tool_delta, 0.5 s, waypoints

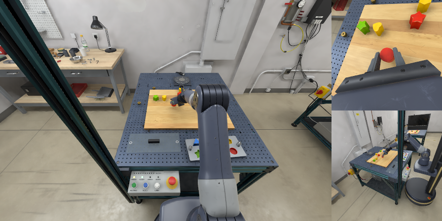R 63 605 745, -33 71 63, 89 1 46, 37. Base. Head 0 43. Camera 691, 0 68 73, 100 0 0

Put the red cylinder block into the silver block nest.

R453525409496500504463 B500500500
